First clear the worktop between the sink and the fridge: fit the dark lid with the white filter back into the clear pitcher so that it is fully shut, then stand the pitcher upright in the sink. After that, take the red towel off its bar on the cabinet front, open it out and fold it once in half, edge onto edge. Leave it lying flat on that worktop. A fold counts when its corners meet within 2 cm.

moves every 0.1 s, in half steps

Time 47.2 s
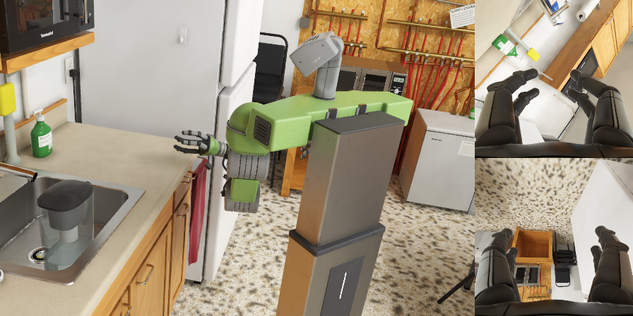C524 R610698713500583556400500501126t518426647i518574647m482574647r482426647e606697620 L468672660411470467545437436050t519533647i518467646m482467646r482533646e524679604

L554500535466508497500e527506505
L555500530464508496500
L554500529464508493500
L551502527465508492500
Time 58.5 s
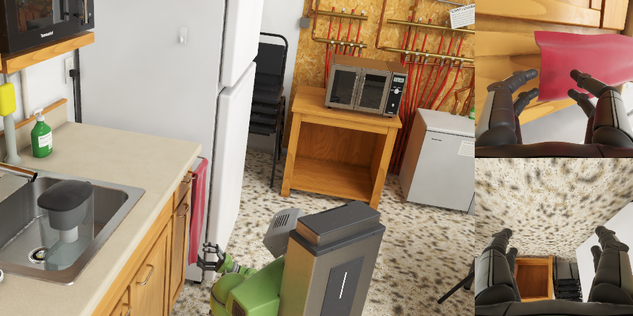C524 R610838713500583556400500501126t518426647i518574647m482574647r482426647e606837621 L492817684410456498544410501050t519533647i518467646m482467646r482533646e536817614

L449502505500494500500
L456498505500496500500t500497500i500502500m500503500r500498500
L468492504500498500500t500495500i500505500m500505500r500496500
L480488502500498500500t500495500
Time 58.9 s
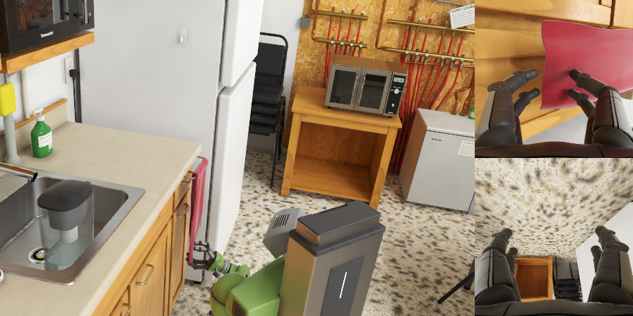C524 R610838713500583556400500501126t518426647i518574647m482574647r482426647e606837621 L484817685410456495544410502048t519532647i518467646m482468647r482532646e531815617

L492482501t500495500i500505500m500505500r500496500
L498480499t500495500i500505500m500505500r500496500
L501482498t500495500m500505500r500496500
L503484497t500495500i500504500m500505500r500496500
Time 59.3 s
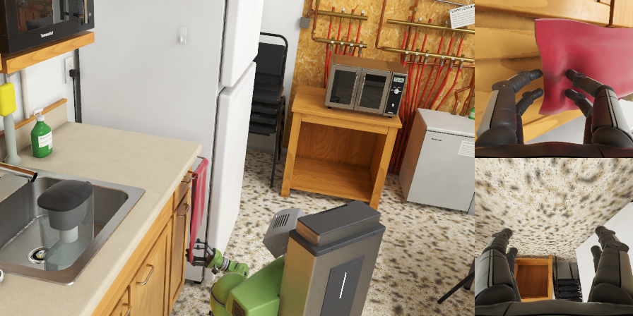C524 R610838713500583556400500501126t518426647i518574647m482574647r482426647e606837621 L482813685411456495544410503034t519524647i518474646m482475647r482527646e531815616

L501490498t500495500i500504500m500505500r500496500
L501494498t500495500i500504500m500505500r500496500
Lt500495500i500504500m500505500r500496500
Lt500495500i500504500m500505500r500496500
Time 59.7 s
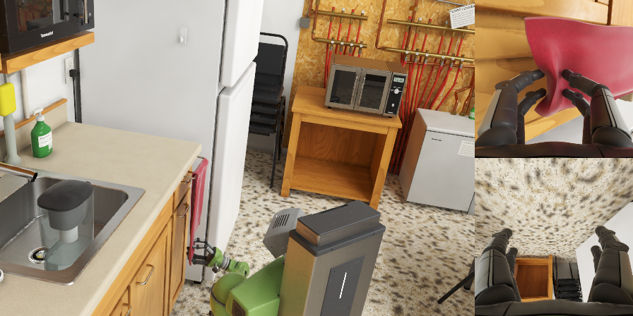C524 R610838713500583556400500501126t518426647i518574647m482574647r482426647e606837621 L482812685411456495544410503024t519518647i518478646m482480647r482522646e531815615

Lt500495500i500504500m500505500r500496500
Lt500495500i500504500m500505500r500496500
Lt500495500i500504500m500505500r500496500
Lt500495500i500504500m500505500r500496500
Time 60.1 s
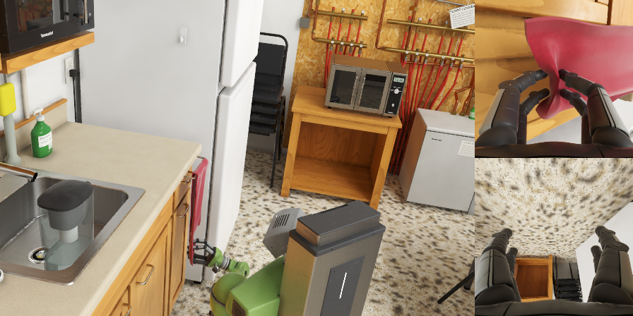C524 R610838713500583556400500501126t518426647i518574647m482574647r482426647e606837621 L482812685411456495544410503013t519512647i518483646m482486647r482518646e531815615

Lt500495500i500504500m500505500r500496500
Lt500494500i500504500m500505500r500496500
L503494497500502497500t500494500i500505500m500505500r500496500
L508486496499504494500t500494500i500505500m500505500r500496501
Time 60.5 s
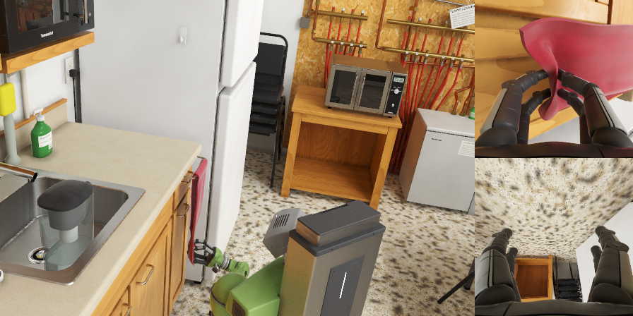C524 R610838713500583556400500501126t518426647i518574647m482574647r482426647e606837621 L482811685410456495544410503006t519507647i518485647m482491647r482513646e531815615

L522468492501508490500t500493499i500506499m500505500r500496500
L536452488500512484500i500508499m500506500r500495500
L546438486500516482500t500497498i500504498m500507499r500494499
L551430485499520479500i500504498
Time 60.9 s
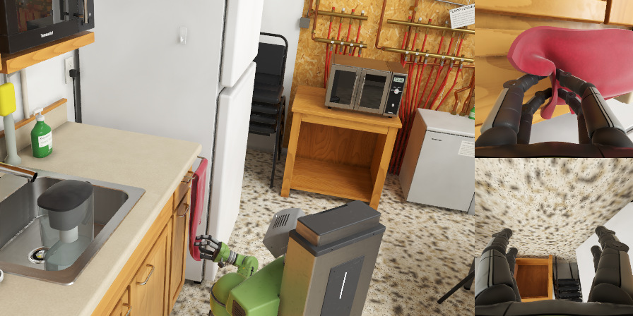C524 R610838713500583556400500501126t518426647i518574647m482574647r482426647e606837621 L489802683406466504534406500005t519505648i518484649m482494648r482512648e534817605

L551430485499520479500r500493499
L547434487498516480500t500492497i500512496m500511495r500491496
L535450490499512486500t500483492i500525489m500524487r500478489
L522468492501508490500t500476486i500536480m500535476r500467479
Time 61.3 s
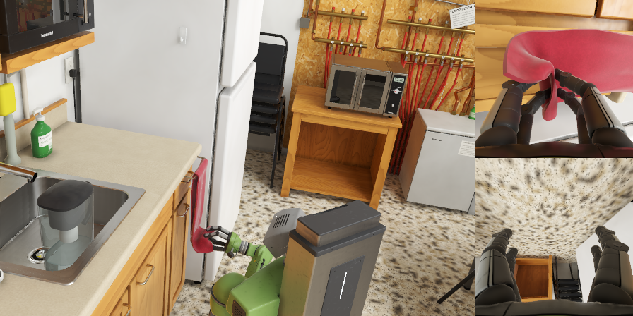C524 R610838713500583556400500501126t518426647i518574647m482574647r482426647e606837621 L499790681403480516519402497003t519504647i518484648m482495648r482510647e539814598

L511484496t500474483i500540476m500537473r500464476
Lr500465477
Lt500475484i500539477m500536475e504556511
L500498497r500466478
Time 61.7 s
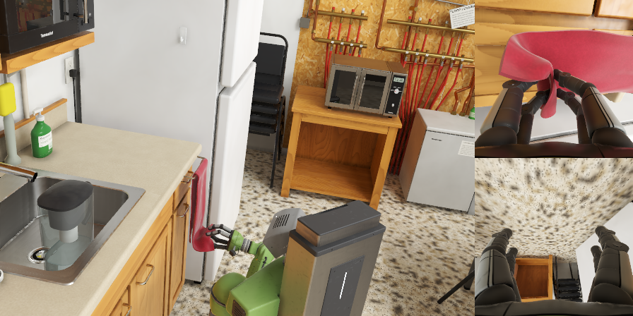C524 R610838713500583556400500501126t518426647i518574647m482574647r482426647e606837621 L501788681403483518517402497002t518503647i518485648m482496647r482509646e539814597

hold
hold
hold
hold
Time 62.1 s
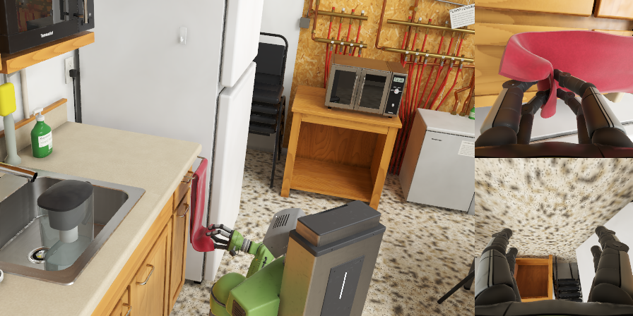C524 R610838713500583556400500501126t518426647i518574647m482574647r482426647e606837621 L501788681403482518517402497002t518503647i518485648m482496647r482509646e539814597

hold
hold
hold
hold
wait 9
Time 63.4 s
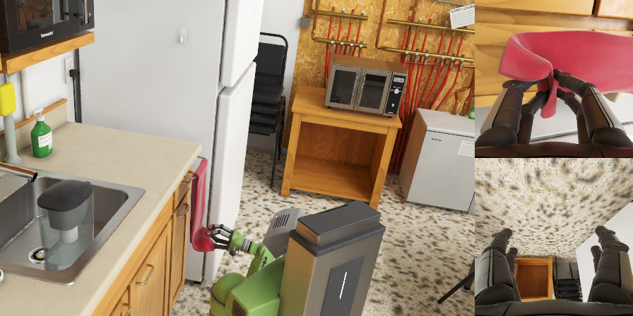C524 R610838713500583556400500501126t518426647i518574647m482574647r482426647e606837621 L501788681403482518517402497002t518503647i518485648m482496647r482509646e539814597

R500494500 L500496500
R500488500e500490500 L500488500e500490500
R501482498e500482500 L500482497e500482497
R500476497e501476498 L500474497e500476497
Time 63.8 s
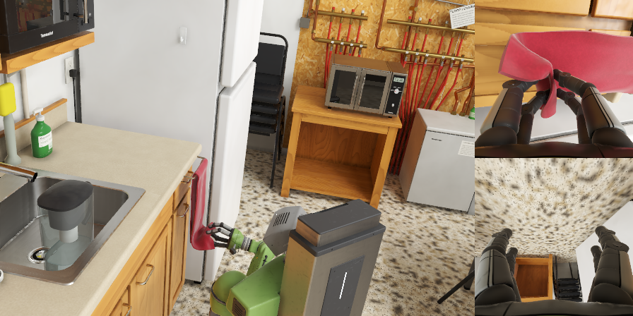C524 R610836713500583556400500501126t518426647i518574647m482574647r482426647e606835621 L501785681403482518517402497002t518503647i518485648m482496647r482509646e539812597

R498470499e500472500 L498470499e500472500
R500462500e499464502 L498464499e500466500
R500456500e500460503 L500458497e500460500
R500452497e500456503 L501452498e500458500
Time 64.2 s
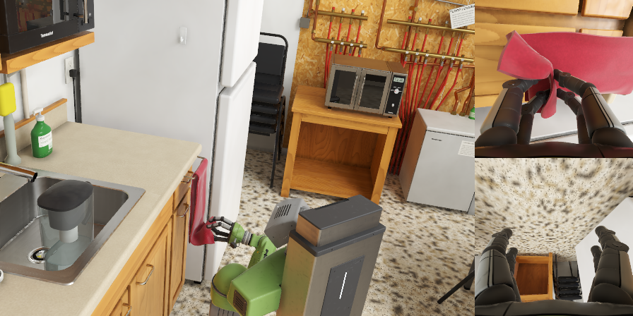C524 R610827713500583556400500501126t518426647i518574647m482574647r482426647e606828621 L501777681403482518517402497002t518503647i518485648m482496647r482509646e539804597

R500450497e500456503 L501450498e500456500
R500452500e500456503 L498452499e500456500
R500454500e500456500 L498454499e498456499
R500454500e500456500 L500454497e500456500
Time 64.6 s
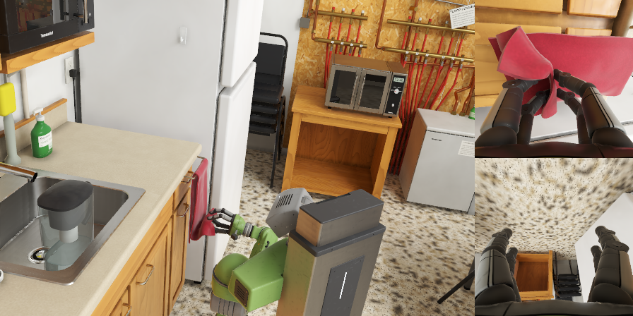C524 R610817713500583556400500501126t518426647i518574647m482574647r482426647e606818621 L500766681403482518517402497002t518503647i518485648m482496647r482509646e539795598

R500452497e500456500 L500454497e500456500
R500454497e500456500 L501454498e500456500
R500456500e500458500 L500456500e500456500
R500456500e500458500 L498456499e500458500
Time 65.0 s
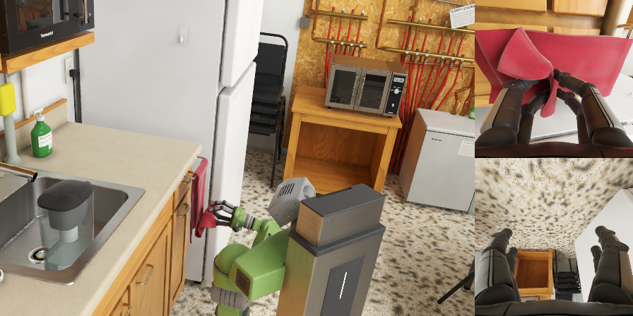C524 R610807713500583556400500501126t518426647i518574647m482574647r482426647e606808621 L501757681403482518517402497002t518503647i518485648m482496647r482509646e539785598

R500456497e500458500 L498458499e498458499
R500456497e500458500 L500456497e500458497
R500458500e500458500 L500458497e500458497
R500456500e500458500 L500456497e500458500
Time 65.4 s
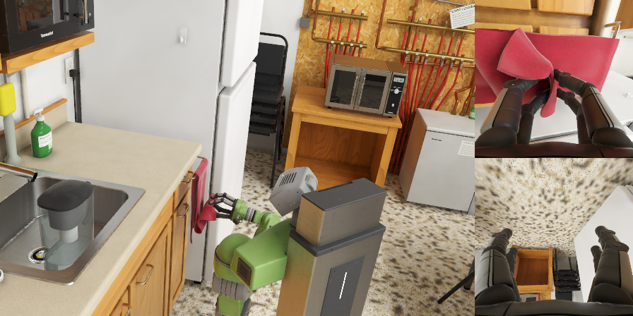C524 R610799713500583556400500501126t518426647i518574647m482574647r482426647e606799621 L501749681403482518517402497002t518503647i518485648m482496647r482509646e539776598

R500456497e500458500 L500456497e500458500
R500454497e500458503 L500454497e500458500
R498454499e500458503 L500456500e500458500
R500456500e500458500 L500458500e500458500
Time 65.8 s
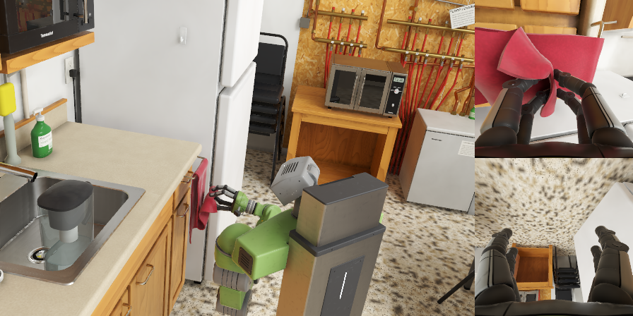C524 R610789713500583556400500501126t518426647i518574647m482574647r482426647e606790621 L501738681403482518517402497002t518503647i518485648m482496647r482509646e539767598

R501458498e501460498 L500460497e498458499
R500460497e500460500 L500460497e500460497
R498460499e500462500 L500458497e500460500
R498460499e500462500 L500458497e500462500
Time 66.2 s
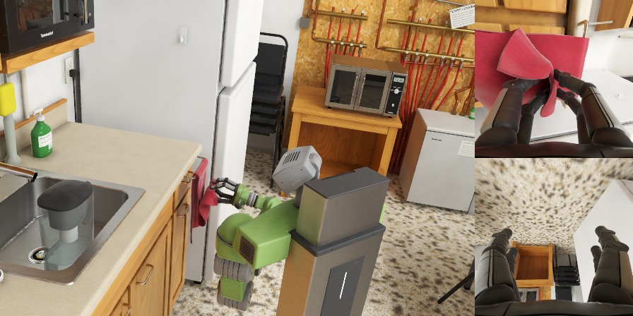C524 R610781713500583556400500501126t518426647i518574647m482574647r482426647e606781621 L501731681403482518517402497002t518503647i518485648m482496647r482509646e539758598

R500458497e500462500 L500460497e500462500
R500458497e500462500 L498460499e500462500
R501460498e500462500 L498460499e500462500
R500462500e500462500 L500460497e500462500
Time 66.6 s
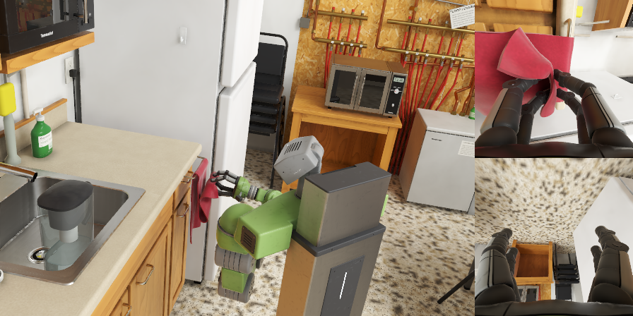C524 R610772713500583556400500501126t518426647i518574647m482574647r482426647e606773621 L500721681403482518517402497002t518503647i518485648m482496647r482509646e539750598

R498458499e500460503 L500458497e500460500
R500458497e499462502 L500460497e500460500
R500460497e500462500 L500462497e500462500
R500460497e500462500 L500462497e500462500
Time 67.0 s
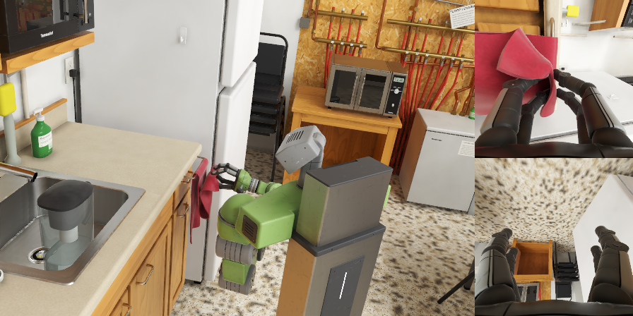C524 R610764713500583556400500501126t518426647i518574647m482574647r482426647e606764621 L501714681403482518517402497002t518503647i518485648m482496647r482509646e539741598

R498458499e500460503 L500458497e500460500
R500458500e500462503 L500458497e500460500
R501460498e500462500 L498460499e500462500
R500462497e501462498 L498462499e500464500
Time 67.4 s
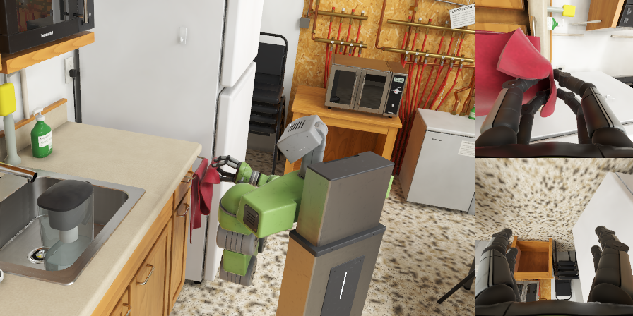C524 R610755713500583556400500501126t518426647i518574647m482574647r482426647e606756621 L500705681403482518517402497002t518503647i518485648m482496647r482509646e539733598

R500462497e500464500 L500462497e500464500
R500460497e500464503 L500462497e500464500
R500462497e500464500 L500464497e500464500
R498464499e500464500 L500464497e500464500
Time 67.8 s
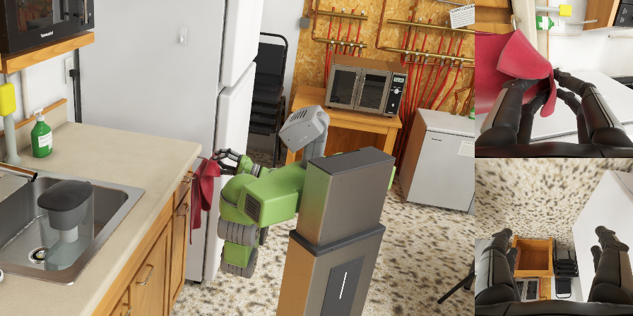C524 R610747713500583556400500501126t518426647i518574647m482574647r482426647e606748621 L500697681403482518517402497002t518503647i518485648m482496647r482509646e539725598

R498464499e500464500 L500464497e500464500
R500462497e500464500 L500464497e500464500
R500466497e500466500 L500466497e500464500
R501474498e500472497 L500472497e498468499
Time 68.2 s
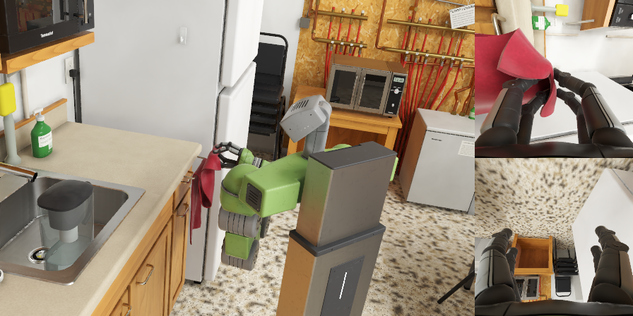C524 R610740713500583556400500501126t518426647i518574647m482574647r482426647e606740621 L501690681403482518517402497002t518503647i518485648m482496647r482509646e539717597

R501480498e500478497 L500480497e500476500
R500486497e500488500 L500488497e500486497
Re499496502
R498496499
L498496499
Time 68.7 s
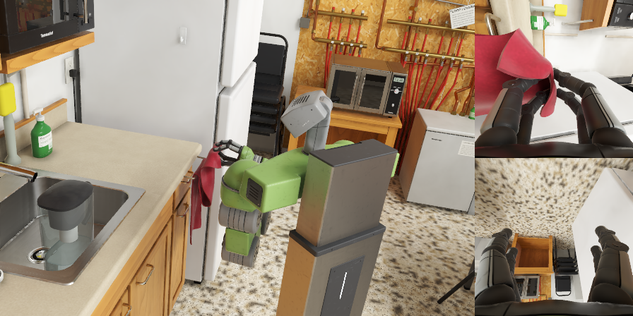C524 R610738713500583556400500501126t518426647i518574647m482574647r482426647e606737621 L501688681403482518517402497002t518503647i518485648m482496647r482509646e539714597

hold
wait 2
R500496497e500498500 L500496497e500498497
R500488497e500490500 L500488497e500492500
R500476497e500478500 L500476497e500480500
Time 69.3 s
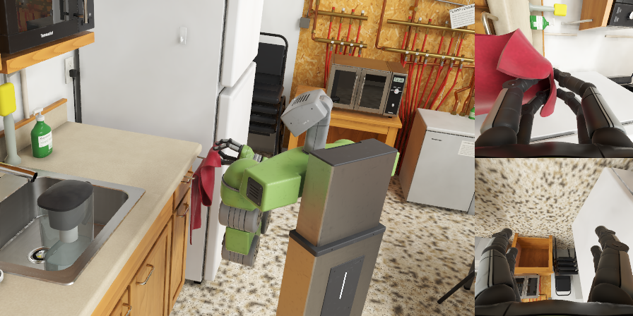C524 R610737713500583556400500501126t518426647i518574647m482574647r482426647e606736621 L500687681403482518517402497002t518503647i518485648m482496647r482509646e539713597

R500466497e500470503 L500466497e500470500
R500456497e501464506 L500456497e500466500
R498458499e501464506 L500458497e500466500
R498460499e500464503 L500462497e500466500
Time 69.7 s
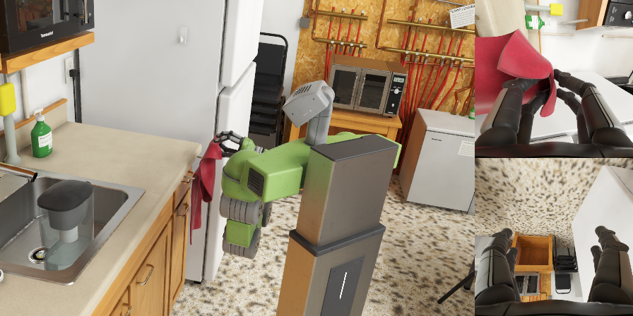C524 R610728713500583556400500501126t518426647i518574647m482574647r482426647e606729621 L501678681403482518517402497002t518503647i518485648m482496647r482509646e539706598

R500464497e500466500 L500466497e500466500
R500462497e502466501 L500462497e500464500
R501466498e500468500 L500466497e500466500
R500466497e500466500 L500466497e500466500
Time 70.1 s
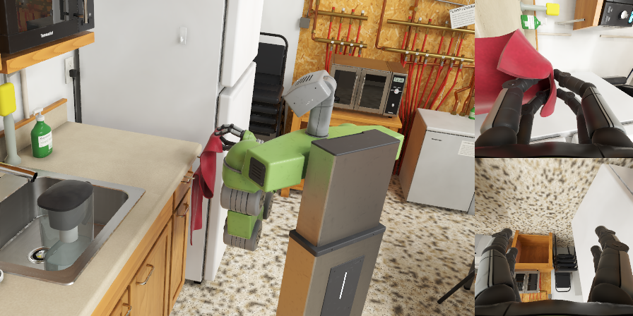C524 R610721713500583556400500501126t518426647i518574647m482574647r482426647e606722621 L501671681403482518517402497002t518503647i518485648m482496647r482509646e539699598

R500464497e500466500 L500466497e500466500
R500460497e500464503 L500462497e500466500
R500464497e500468503 L500466497e500466500
R500468497e500470500 L500468497e498468499
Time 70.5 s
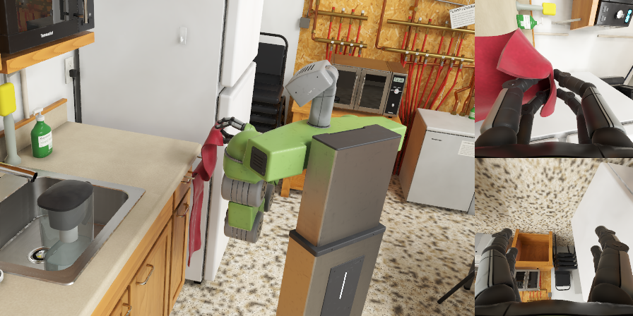C524 R610714713500583556400500501126t518426647i518574647m482574647r482426647e606714621 L501664681403482518517402497002t518503647i518485648m482496647r482509646e539691598

R498468499e500468500 L500466497e500468500
R498464499e500466503 L498462496e500466500
R500464497e500468500 L498466496e500468500
R500466497e500468500 L500468497e500468500
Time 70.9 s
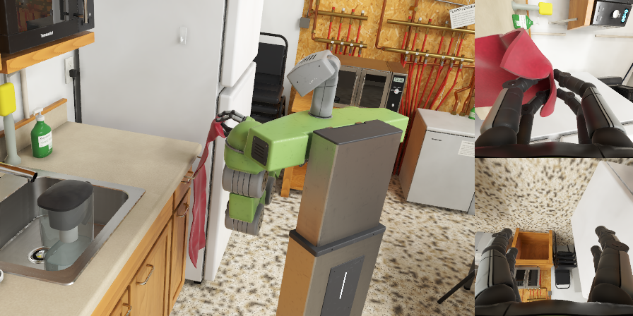C524 R610706713500583556400500501126t518426647i518574647m482574647r482426647e606707621 L501656681403482518517402497002t518503647i518485648m482496647r482509646e539684598

R500466497e500468500 L500466497e500468500
R500466497e500468503 L500464497e500466500
R500468497e500470500 L500468497e500468500
R500466497e500468500 L500468497e500468500
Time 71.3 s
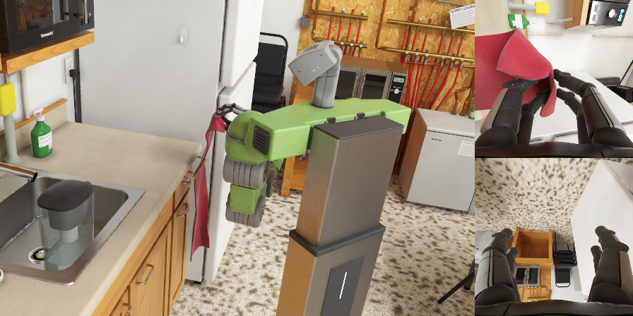C524 R610700713500583556400500501126t518426647i518574647m482574647r482426647e606700621 L501649681403482518517402497002t518503647i518485648m482496647r482509646e539677598

R500466497e500468500 L500466497e500468500
R500466497e500468503 L498466496e500468500
R500468497e500470503 L498468496e500470500
R500470497e500472500 L500470497e500470500
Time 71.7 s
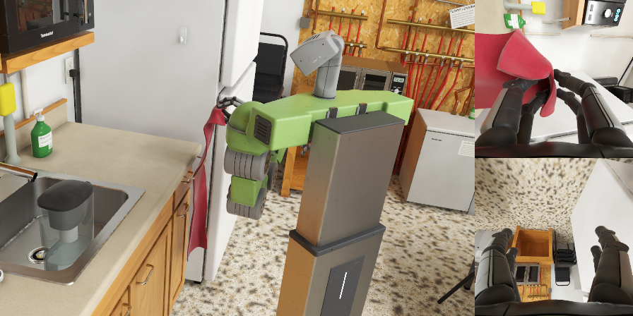C524 R610693713500583556400500501126t518426647i518574647m482574647r482426647e606694621 L500643681403482518517402497002t518503647i518485648m482496647r482509646e539670598

R500476497e500474497 L500476497e500472500
R500486497e499480494 L500486497e500478497
R500494497e501492496
Re502498501
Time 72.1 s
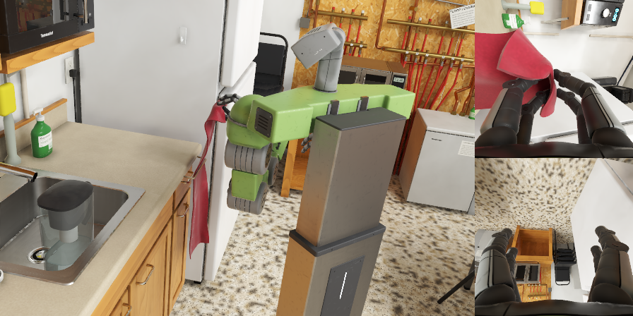C524 R610691713500583556400500501126t518426647i518574647m482574647r482426647e606690620 L501641681403482518517402497002t518503647i518485648m482496647r482509646e539666597

hold
hold
hold
L490490497500502497500
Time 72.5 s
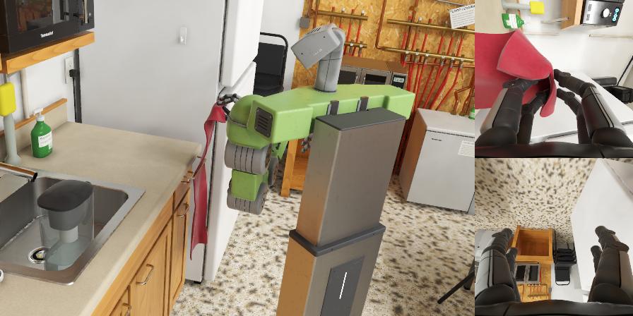C524 R610691713500583556400500501126t518426647i518574647m482574647r482426647e606690620 L501640681403482518517402497002t518503647i518485648m482496647r482509646e539666597

L477482499498506496500
L457470501498508493500
L439460504499510492500
L423454508499510489500
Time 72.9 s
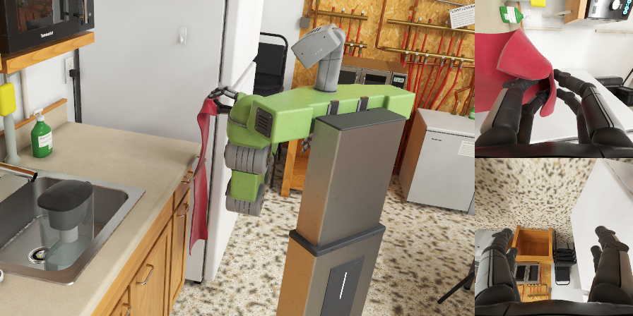C524 R610691713500583556400500501126t518426647i518574647m482574647r482426647e606690620 L490634683404488524512401497002t518502647i518485648m482496647r482509646e535665596

L412456512498510490500
L403460513498510490500
L400464513498508490500
L398468514498508493500
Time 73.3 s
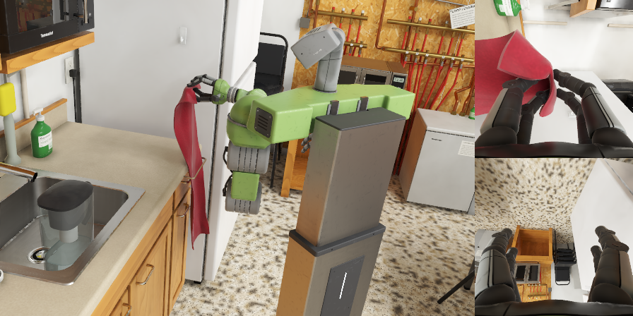C524 R610691713500583556400500501126t518426647i518574647m482574647r482426647e606690620 L469626686404495529504400498002t518502646i518484648m482496647r482509646e527661597

L398470514498508493500
L398472514498506493500
L400472513498506496500
L403474513498506496500
